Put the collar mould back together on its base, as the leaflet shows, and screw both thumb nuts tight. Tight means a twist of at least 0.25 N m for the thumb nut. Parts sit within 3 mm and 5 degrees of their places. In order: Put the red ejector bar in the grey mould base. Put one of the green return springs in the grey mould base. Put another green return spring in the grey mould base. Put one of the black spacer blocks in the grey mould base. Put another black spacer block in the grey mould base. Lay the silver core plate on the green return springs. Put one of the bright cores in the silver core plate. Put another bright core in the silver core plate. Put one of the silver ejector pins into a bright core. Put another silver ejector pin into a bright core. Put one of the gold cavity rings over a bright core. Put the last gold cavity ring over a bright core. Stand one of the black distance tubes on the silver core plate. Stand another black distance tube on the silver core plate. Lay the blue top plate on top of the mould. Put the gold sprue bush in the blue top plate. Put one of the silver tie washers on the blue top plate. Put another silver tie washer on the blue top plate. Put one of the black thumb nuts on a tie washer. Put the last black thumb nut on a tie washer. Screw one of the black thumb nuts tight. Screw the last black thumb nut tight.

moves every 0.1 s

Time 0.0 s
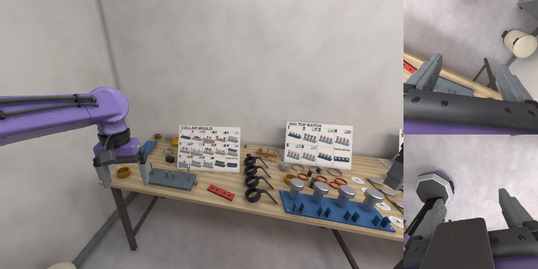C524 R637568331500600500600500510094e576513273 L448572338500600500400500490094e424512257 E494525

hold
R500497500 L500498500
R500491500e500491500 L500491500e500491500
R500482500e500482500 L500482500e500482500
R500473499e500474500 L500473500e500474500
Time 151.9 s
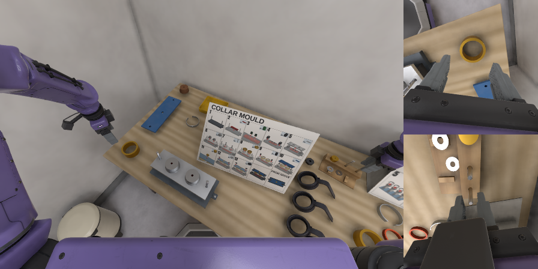C554 R677656325500600500551500586024e632571260 L405632349499600500448500585069e424518293 E500555

hold
hold
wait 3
R500499500
R500491500
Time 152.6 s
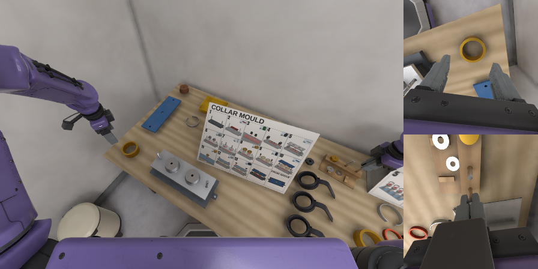C554 R677656325500600500550500587007e632571260 L405632349499600500448500585069e424518293 E500555

R500480500
R499463500
R500450499
R499439499
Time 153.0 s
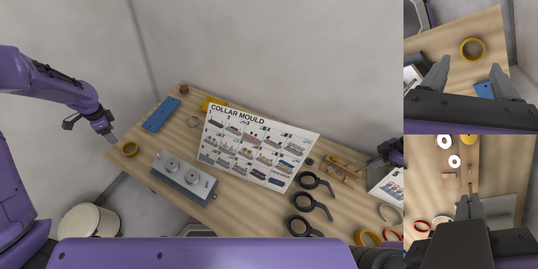C554 R677648325500600500550500587007e633570256 L405632349499600500448500585069e424518293 E500555

R500432500
R500429500
R500428500
R499428500
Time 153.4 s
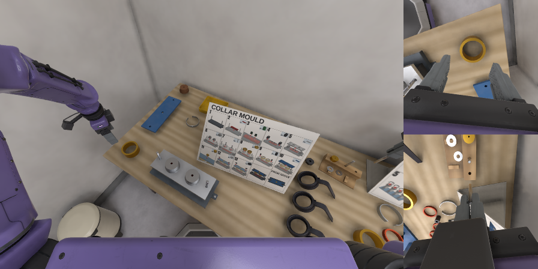C554 R677623325500600501550499587007e634567253 L405632349499600500448500585069e424518293 E500555

R498429500
R492429501
R483432501
R470438503
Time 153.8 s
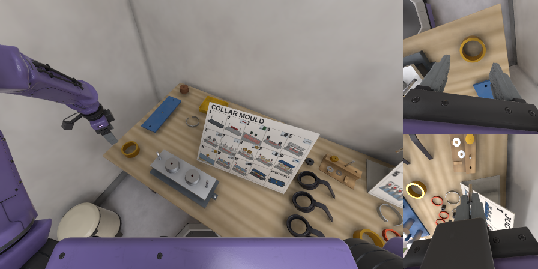C554 R676603325500600501550499587007e633564254 L405632349499600500448500585069e424518293 E500555

R457447505
R445459506
R436470507
R431481507
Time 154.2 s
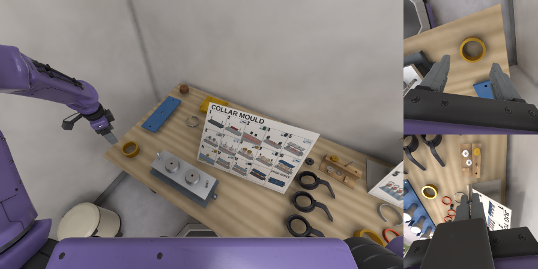C554 R659585327501600501550499587007e634562253 L405632349499600500448500585069e424518293 E500555

R429489507
R428496506
R427501505
R427505504
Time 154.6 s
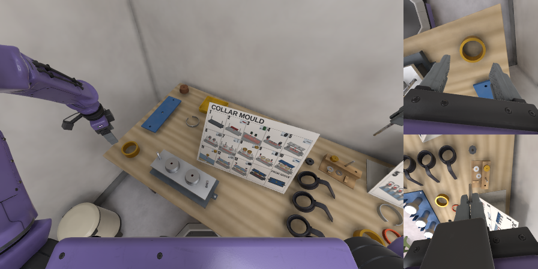C554 R636582329501600500550499587007e634562252 L405632349499600500448500585069e424518293 E500555

R427507503
R427510502
R427512501
R427514500e498497515
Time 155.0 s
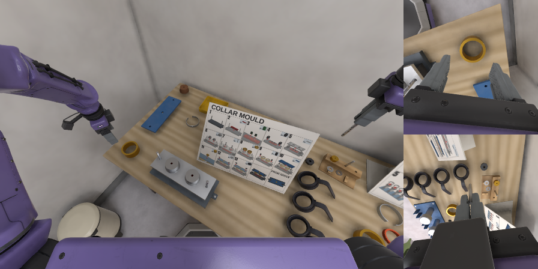C554 R616584330501600500550499587007e633561255 L405632349499600500448500585069e424518293 E500555

R428516499
R428518498
R428519497500500501500
R429519496
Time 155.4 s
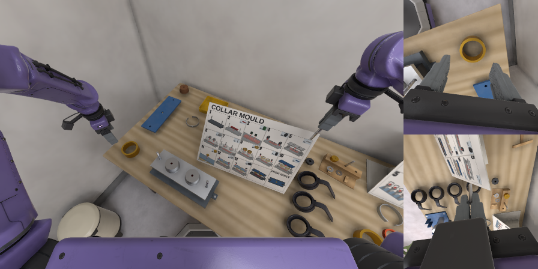C554 R589590329501600500550499586007e632559261 L405632349499600500448500585069e424518293 E500555

R429519494
R429520493
R429520492e483490537
R429521491e479492541
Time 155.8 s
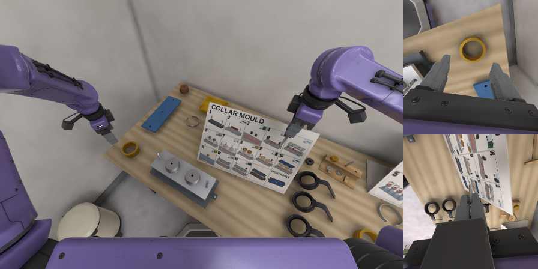C554 R566596327501600501550499586007e627555272 L405632349499600500448500585069e424518293 E500555

R429520490
R430520489
R430521488
R430521487e461493545
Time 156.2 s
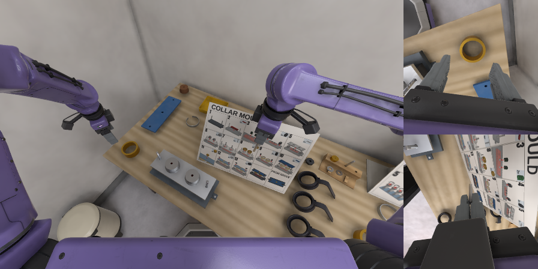C554 R544603324501600500550499586007e618551286 L405632349499600500448500585069e424518293 E500555

R430522486e456496545
R431522485e452498543
R431523485e447499540
R432523484e443502537
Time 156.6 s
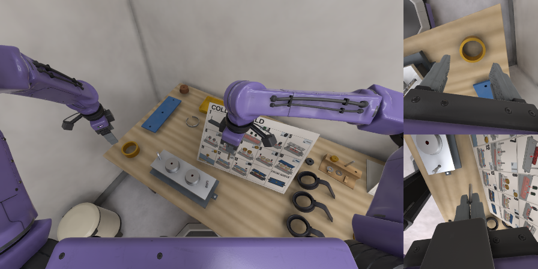C554 R521610319501600500550499586007e602550300 L405632349499600500448499585069e424518293 E500555

R432524484e441504533
R435524484e440506528
R439525485e442508523
R451524487e452512517
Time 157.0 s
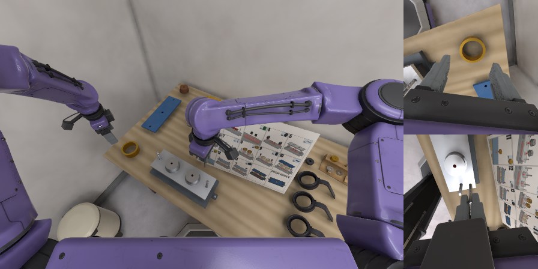C554 R502616315501600500550499587007e582551310 L405632349499600500448499585069e424518293 E500555

R464522490
R479516493
hold
hold
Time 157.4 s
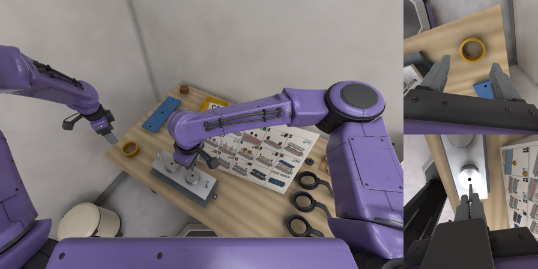C554 R491624312501600500550499587007e573554313 L405633349499600500448500585069e424518293 E500555

hold
hold
hold
R499500500
R499501501
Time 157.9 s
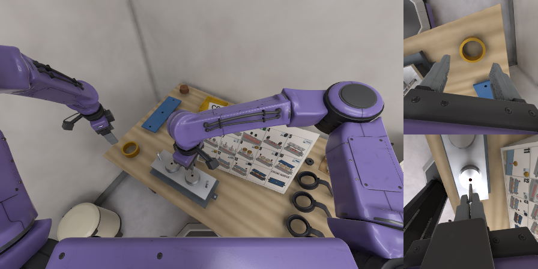C554 R490624312500600500550500587007e573554313 L405633349499600500448500585069e424518293 E500555

R499503501
R499505500
R500506500
R500507500
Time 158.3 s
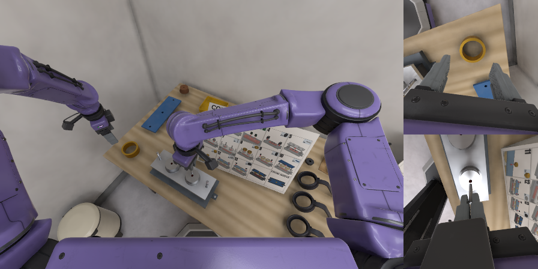C554 R490625312500600500550500587007e573555313 L405633349499600500448500585069e424518293 E500555

R500507500
R500507500
R500507499
R500507499
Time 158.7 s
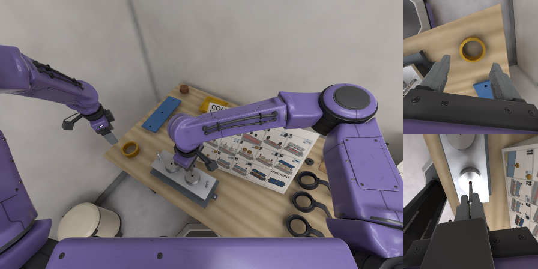C554 R490627312500600500550500587007e572556314 L405633349499600500448500585069e424518293 E500555

R500507499
R500507500
R500506500
R500507500
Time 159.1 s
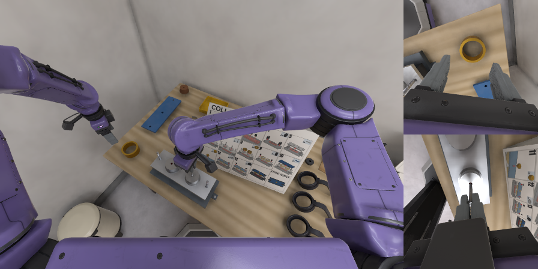C554 R490630312500600500550500587007e572557314 L405633349499600500448500585069e424518293 E500555

R500507500
R500507500
R500505500e500507501
R501503500
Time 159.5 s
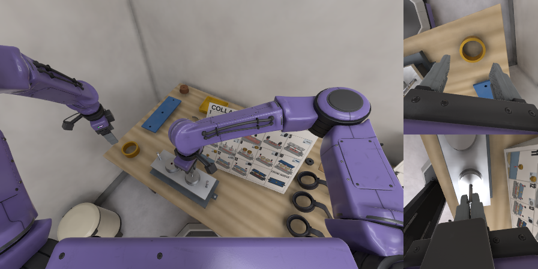C554 R490632312500600500550500587007e572559314 L405633349499600500448500585069e424518293 E500555

hold
hold
hold
hold
R500511500
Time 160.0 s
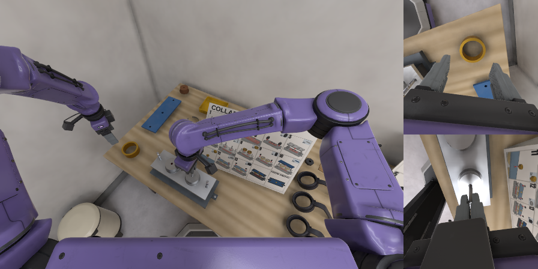C554 R490633312500600500550500587007e572560314 L405633349499600500448500585069e424518293 E500555

R500523500
R500535499e496520502
R500537500e496524502
R500533499
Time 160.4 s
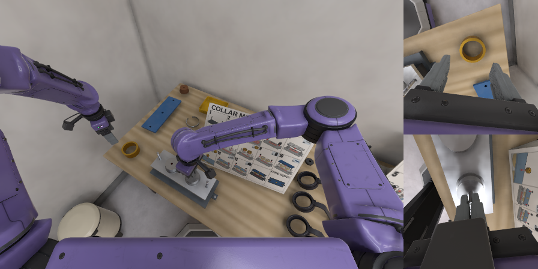C554 R490642312501600500550500587007e571565315 L405633349499600500448500585069e424518293 E500555

R500524499
R500514499
hold
hold
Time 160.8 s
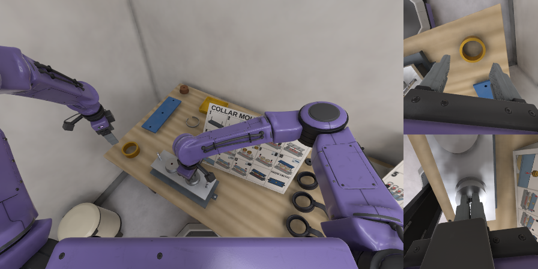C554 R490649312500600500550500587007e570569315 L405633349499600500448500585069e424518293 E500555

hold
R500500500500500500514
R500500500500500500513
hold
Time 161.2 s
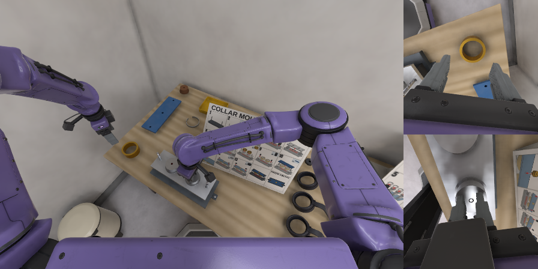C554 R490649312500600500550500587020e570569315 L405633349499600500448500585069e424518293 E500555

hold
R500498500
R500491500
R501480500
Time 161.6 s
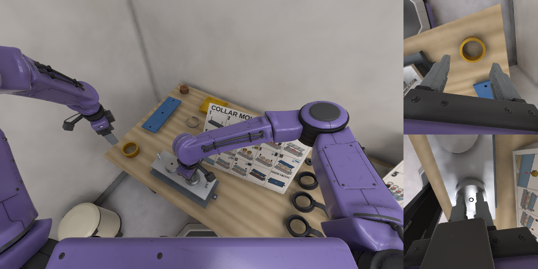C554 R490647312500600500550500587020e570569315 L405633349499600500448500585069e424518293 E500555

R503466501500501500500e506479498
R506454501500502500500e511473497 Le499502498
R514445503e518470494
R522440505500502500500e528465490
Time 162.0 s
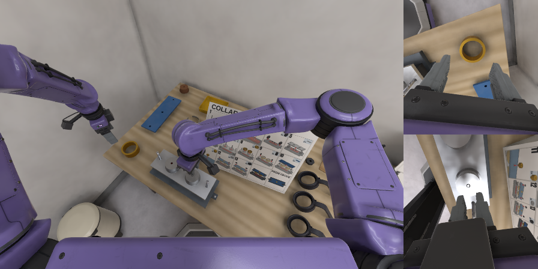C554 R493631313500600501551500586020e574560314 L405632349499600500448500585069e424518292 E500555

R534443508500502500500e536469486
R543449509500503499504e544472481
R551455512e550479477
R556462512499503499500e553484473
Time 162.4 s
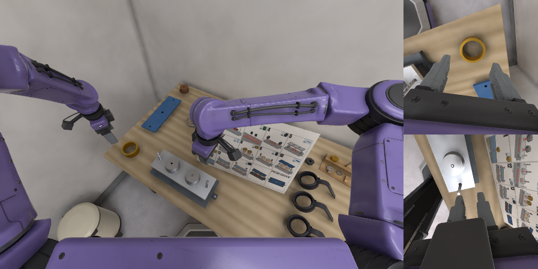C554 R504616315500600501554499584024e587550308 L405632349499600500448500585069e424518292 E500555

R561468513e554491469
R563473514499503500500e554496465
R565478514e552501462
R567481514500503499500e549506460
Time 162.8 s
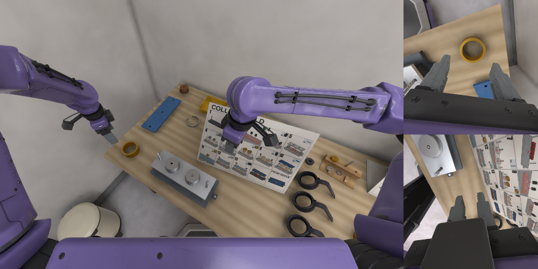C554 R527606321499600501556500583024e605549297 L405632349499600500448500585069e424518293 E500555

R568485513
R569488512500502499500
R569491512500502499500
R569493511500503499500
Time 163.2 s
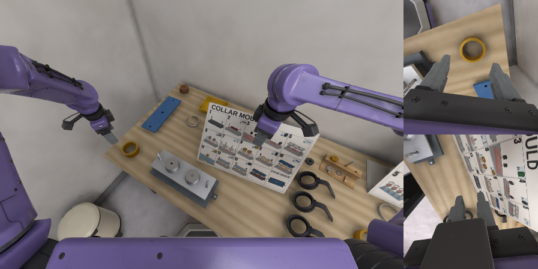C554 R549602325499600501558500581024e620552283 L405632349499600500448500585069e424518293 E500555

R569494511
R568496509499503499500e523518461
R562497508
R556499506499502499500
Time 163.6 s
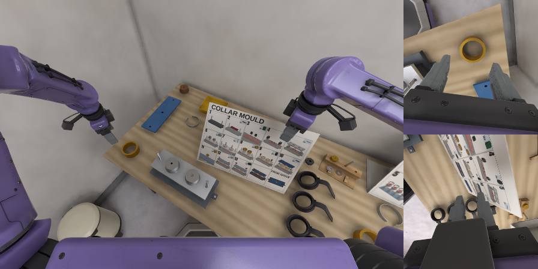C554 R571600328499600500560500580024e628557270 L405632349499600500448500585069e424518293 E500555

R549499506500502499500
R546500505
R550501505500502499500
R557502505500502499500
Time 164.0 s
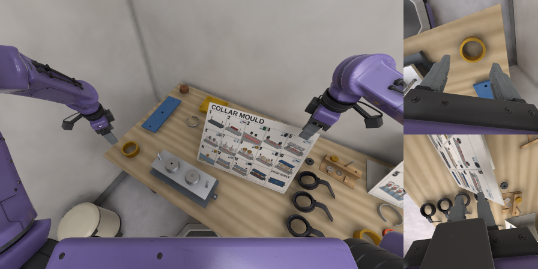C554 R587600330500600500562500579024e632560262 L405632349499600500448500585069e424518293 E500555

R565503504500502499500
R568504504500502500500
R569506503500503500500
R569507503
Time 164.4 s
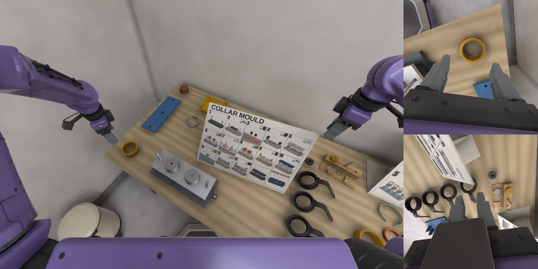C554 R609601332499600500564500577024e633564254 L405632349499600500448500585069e424518293 E500555

R569510502500503499500
R569512501
R568515500500502499500
R567518500500502499500
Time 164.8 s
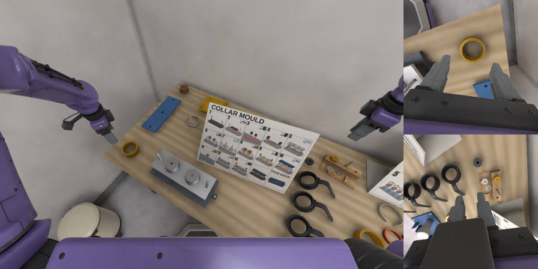C554 R631605332499600500566500575024e634566250 L405632349499600500448500585069e424518293 E500555

R566522500500503499500
R564527499500503499500
R561532499
R557538499500502499500
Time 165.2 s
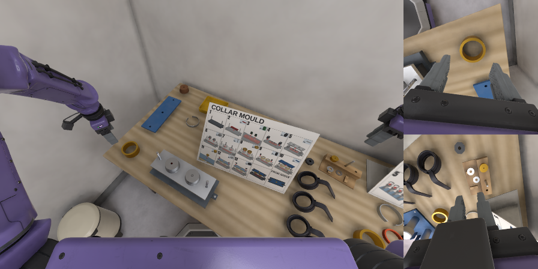C554 R650613332499600500568501574024e634567250 L405632349499600500448500585069e424518293 E500555

R551546499501502499500
R543552499501503499500
R532556499
R522555500501502499500
